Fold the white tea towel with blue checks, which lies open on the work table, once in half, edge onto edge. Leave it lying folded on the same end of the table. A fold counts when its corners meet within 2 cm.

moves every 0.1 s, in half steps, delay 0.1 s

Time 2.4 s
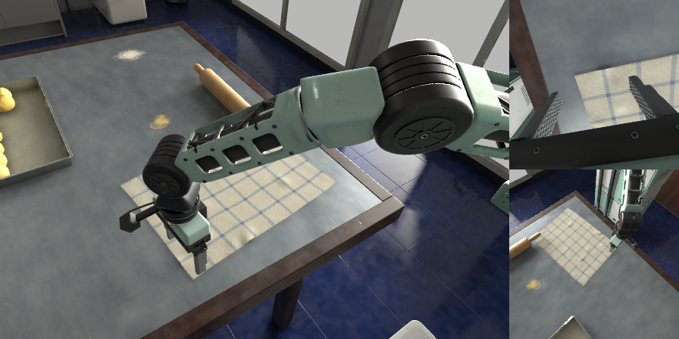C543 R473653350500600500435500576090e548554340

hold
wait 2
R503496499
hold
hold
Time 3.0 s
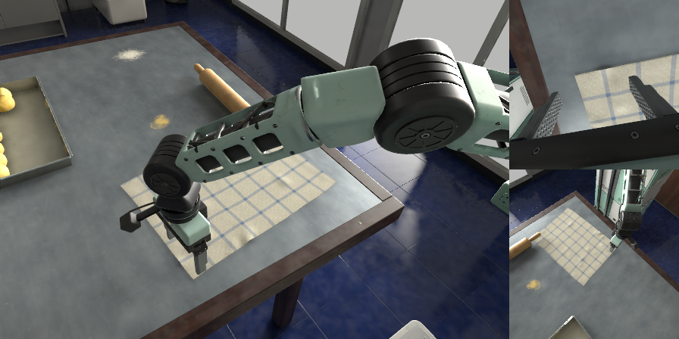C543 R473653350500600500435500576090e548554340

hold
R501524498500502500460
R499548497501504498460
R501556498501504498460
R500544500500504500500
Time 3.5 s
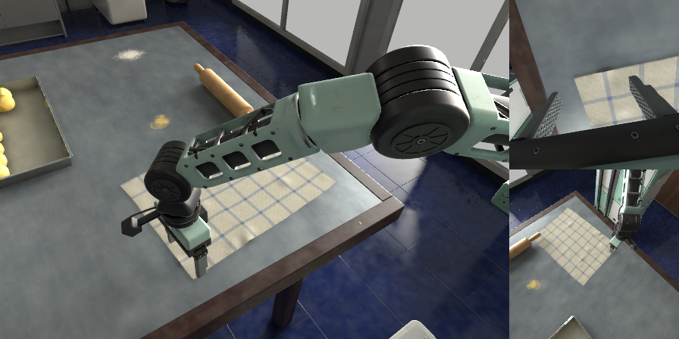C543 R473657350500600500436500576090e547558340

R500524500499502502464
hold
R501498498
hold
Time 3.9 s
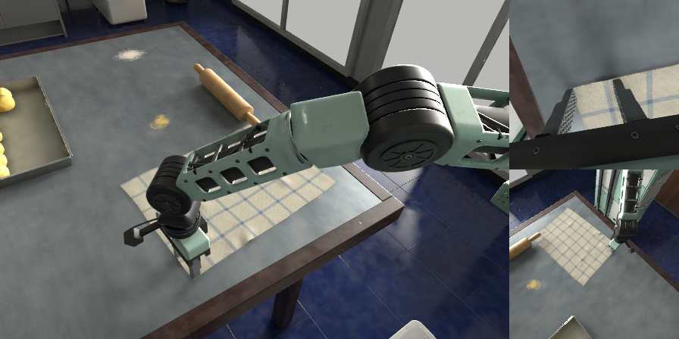C543 R472663350500600500437500577048e546562340

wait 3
R501500498
R501506498
R503510499
R503510499
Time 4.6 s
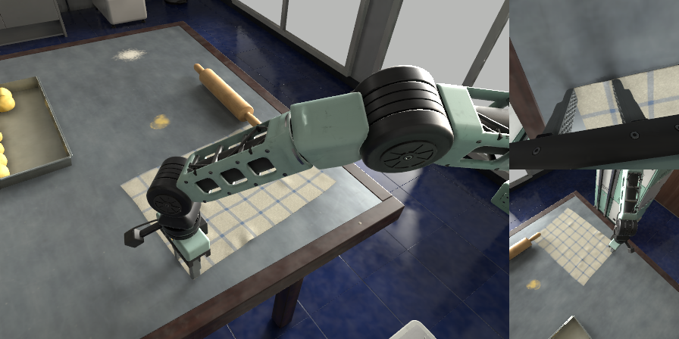C543 R473664349500600500437500577048e546562340

R500508500
R500512500
R503498499
hold
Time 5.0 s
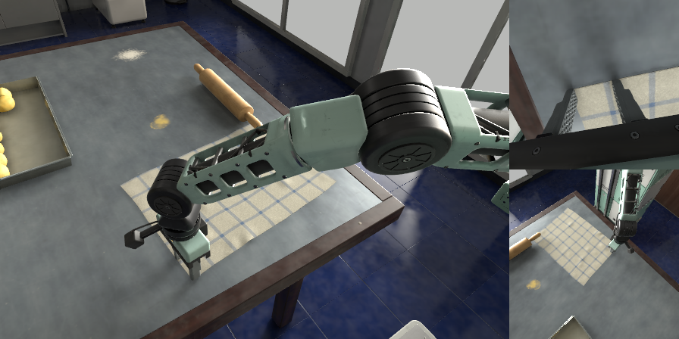C543 R472665350500600500437500577048e546564340

hold
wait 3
R500502500
R500504500
hold
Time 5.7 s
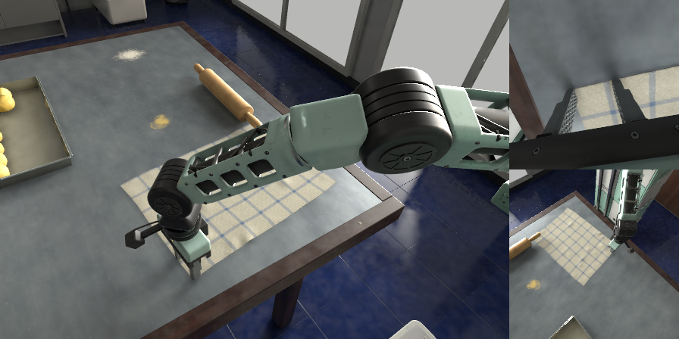C543 R473665350500600500437500577048e546563340

hold
R503504499501500498496
hold
R501504498500500500500
hold
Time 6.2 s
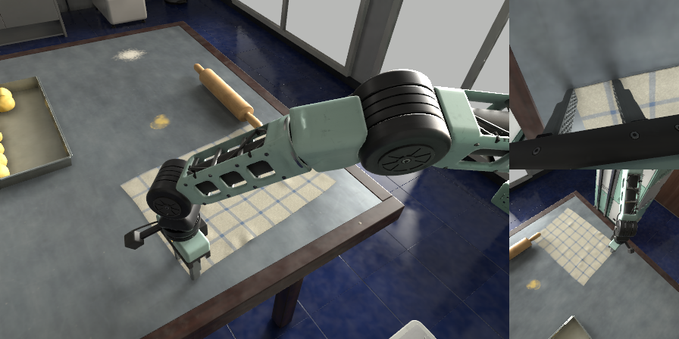C543 R473665350501600500437500577048e546564340

R503504499500500500496
hold
R503504499500500500496
hold
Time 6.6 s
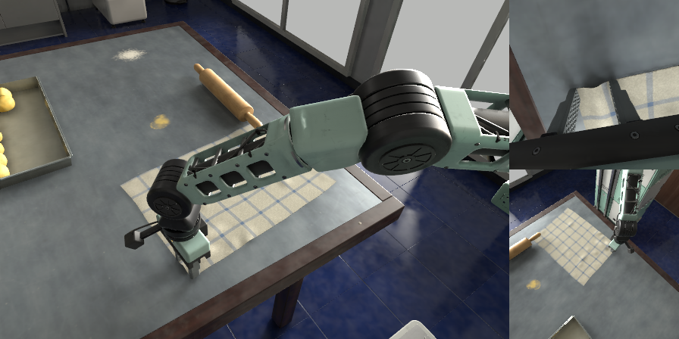C543 R472665350500600500437500577037e546563340

R503504499500500500496
hold
R503504499500500500496
hold
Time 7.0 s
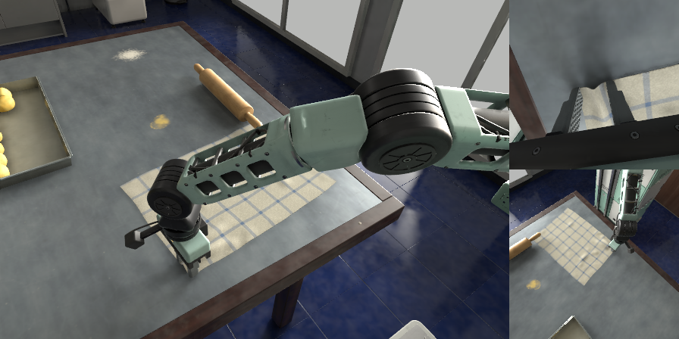C543 R473665350500600500437500577029e546563340

R503504499500500500496
hold
R503504499500500500496
hold
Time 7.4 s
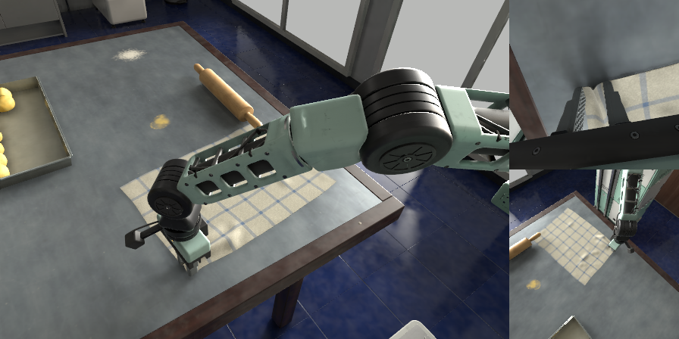C543 R473665350500600500437500577021e546563340

R500504500501500498496
hold
R503504499500500500496
R503504499
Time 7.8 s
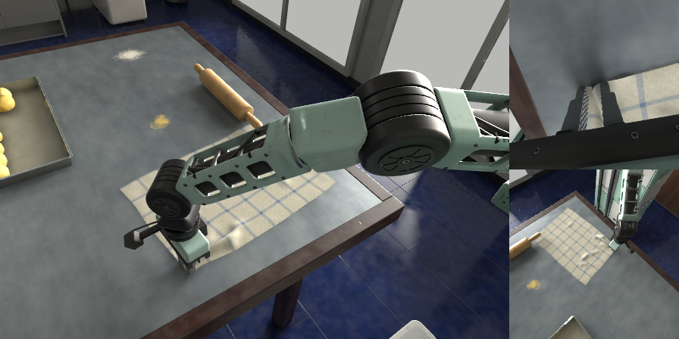C543 R472665350500600500437500577014e546564340

R503504499500500500496
hold
R503504499500500500497
hold
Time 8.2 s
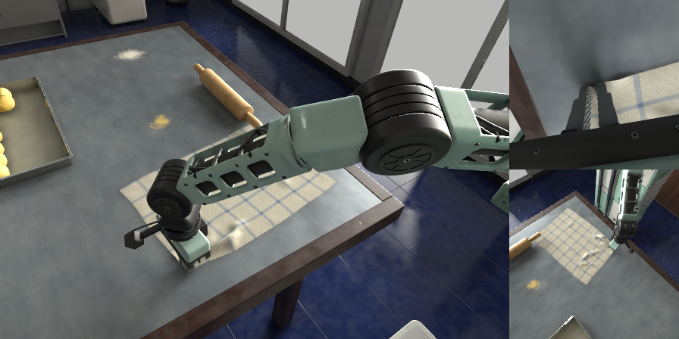C543 R472665350500600500437500577005e546564340

R503504499500500500497
hold
hold
hold
hold
R503504499500500500505
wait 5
R494492487499502502500
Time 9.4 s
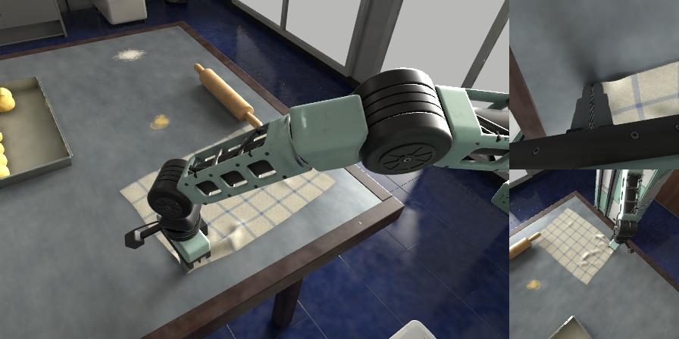C543 R472665350500600500437500577002e546563340

R484482472498504508500
R468476451498506515500
R459480439498506520500
R452488428497508521500
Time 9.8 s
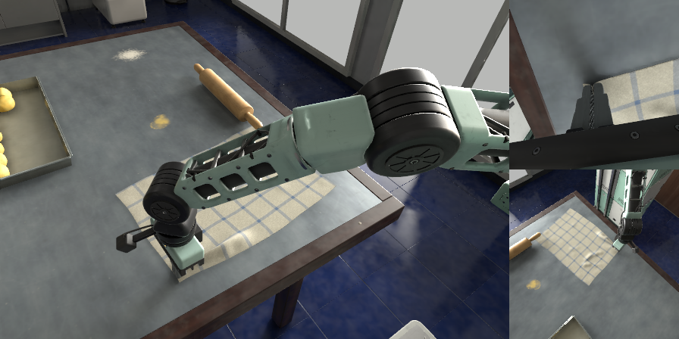C543 R468662343493600499439497579002e546562338

R447494425497508521500
R453496431497506517500
R464496447497504512500
R479498469499504509500
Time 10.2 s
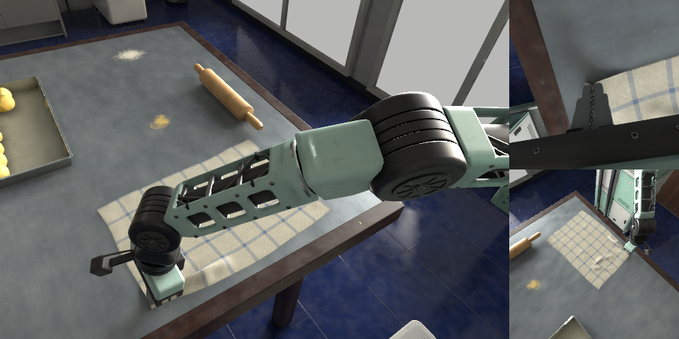C543 R458661329481598497444491582002e547566331

R493498489500502504500
hold
hold
hold
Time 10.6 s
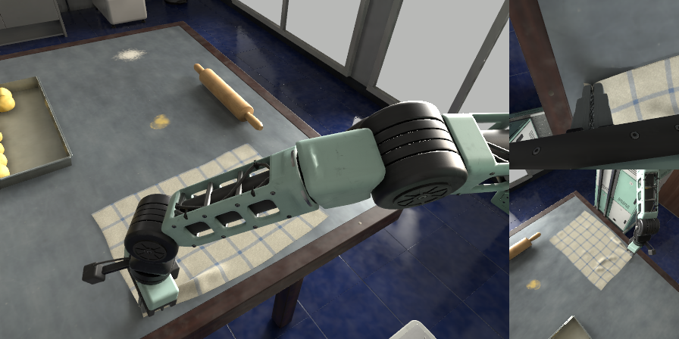C543 R457661326478598497445490583002e547567329

R513478510
R526456520499500502500
R538430527496498502500
R546422532495498504500
R549414535493498505500
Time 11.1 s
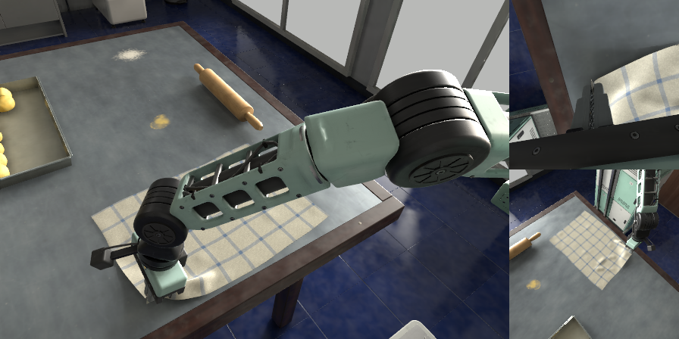C543 R461654329477597496445491583002e549555330

R552412538493498505500
R556416540493498505500
R560418544493498505500
R565426547493498505500
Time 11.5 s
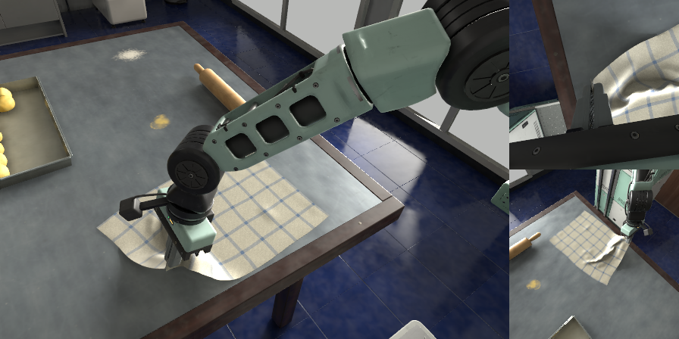C543 R471637337473596491444492582002e557532337

R570434550493498505500
R575446553493498505500
R580454558491498507500
R582472557491496507500
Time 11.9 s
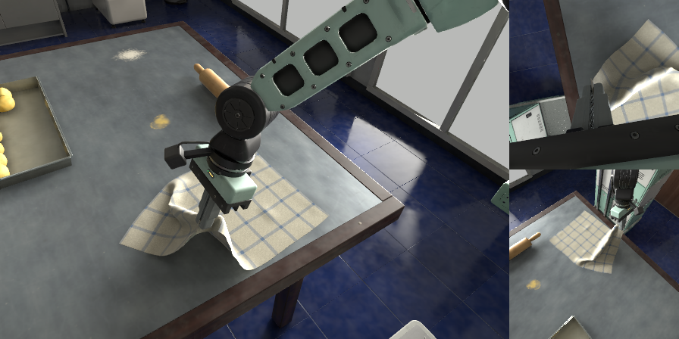C543 R485623348469594485443494582002e569515348

R584490558493496505500
R583514556493498505500
R580534554493498505500
R576554549493498505500
